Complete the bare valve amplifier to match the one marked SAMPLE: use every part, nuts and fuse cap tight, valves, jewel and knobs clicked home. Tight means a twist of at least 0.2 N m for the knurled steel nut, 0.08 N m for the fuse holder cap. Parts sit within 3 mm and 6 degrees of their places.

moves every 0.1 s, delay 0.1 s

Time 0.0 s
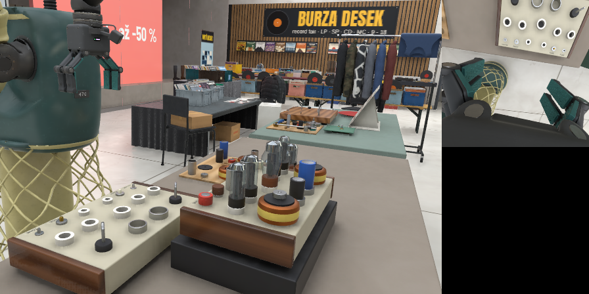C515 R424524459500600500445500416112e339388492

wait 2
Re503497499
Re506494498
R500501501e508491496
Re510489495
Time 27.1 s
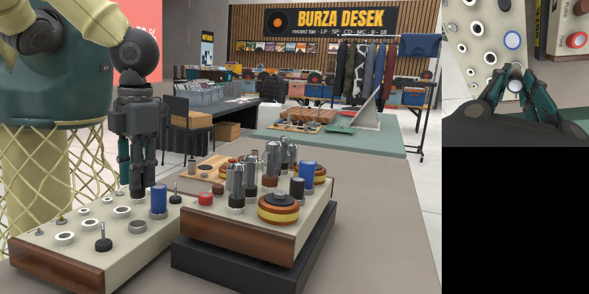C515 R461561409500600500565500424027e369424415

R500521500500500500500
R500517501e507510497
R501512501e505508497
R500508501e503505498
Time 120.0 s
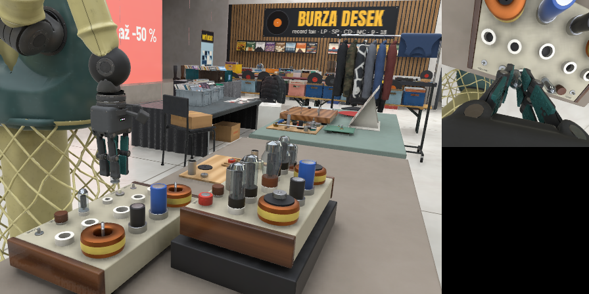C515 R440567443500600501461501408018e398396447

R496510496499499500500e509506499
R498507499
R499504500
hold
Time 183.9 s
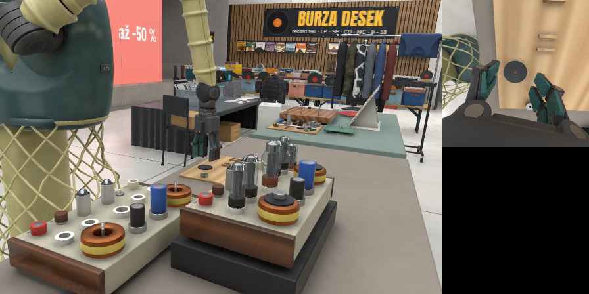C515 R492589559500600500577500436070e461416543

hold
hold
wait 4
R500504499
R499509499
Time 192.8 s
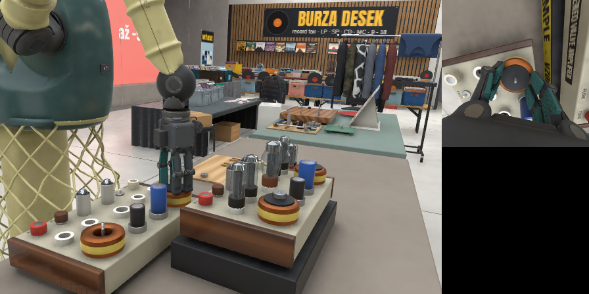C515 R476574445500600500556500417053e423409451

hold
hold
hold
hold
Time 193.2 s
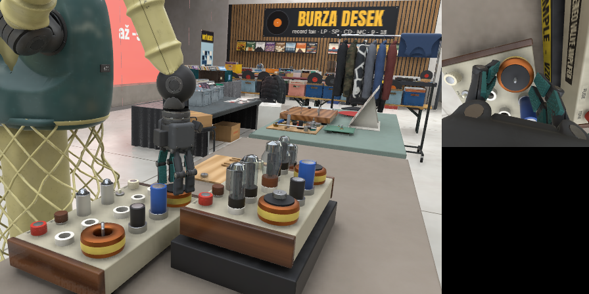C515 R476574445500600500556500417069e423409451

hold
R500494501
R500487502500500500503
R501480506
R502476513499500500494
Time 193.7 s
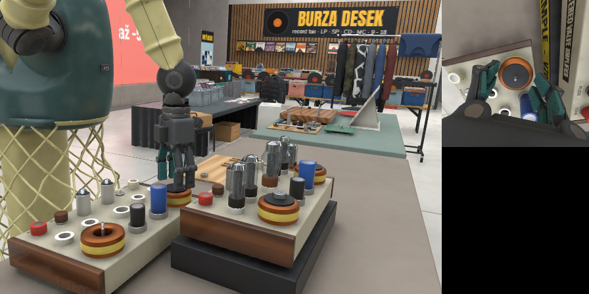C515 R476571445500600500556500417072e421407451

R504479526
R506485538500499500487
R508496547
R509505550500498500495
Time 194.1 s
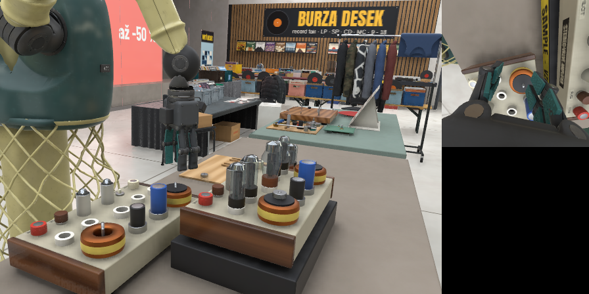C515 R479563458500600500557499418057e421400460

R508511552
R507511552500498501495
R507510553501498500500
R507510553501498500495
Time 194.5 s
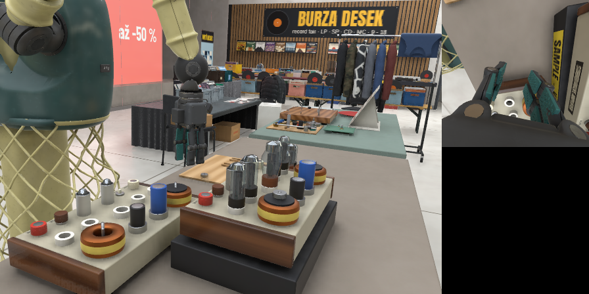C515 R482567480499600499559499419047e433399476

R507511553
R508511552500498500500
R508512553
R507512553501498500500
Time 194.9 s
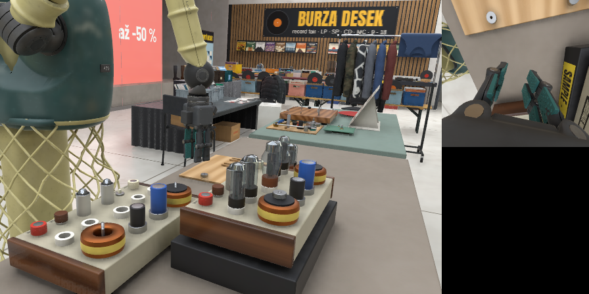C515 R486572502499600499561499421041e444401494

R508512550
R508513547501499499503
R506516540500499499500
R505518532500499500497
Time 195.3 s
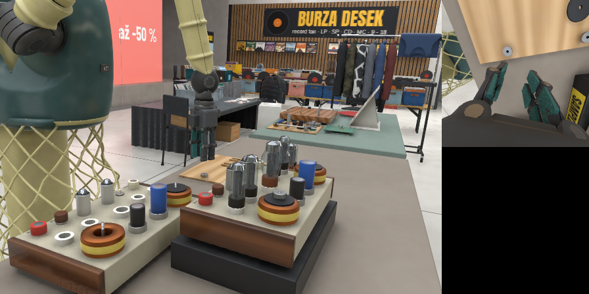C515 R490578523500600499563500422044e453406511

R503519524501499500500
R502518514
R501514507
R500510504
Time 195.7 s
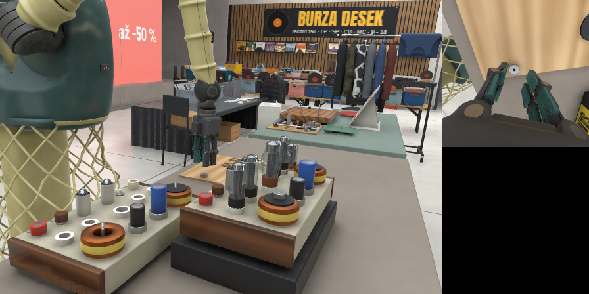C515 R492586532500600500564500423039e459412521

R500505502
hold
hold
R500504499
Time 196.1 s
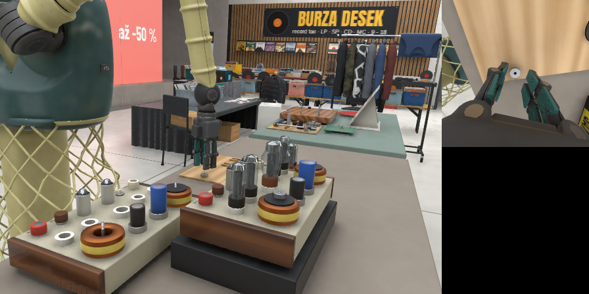C515 R492588533500600500564500423039e460415522

R499509500
R499513500
R500514500
R500513500
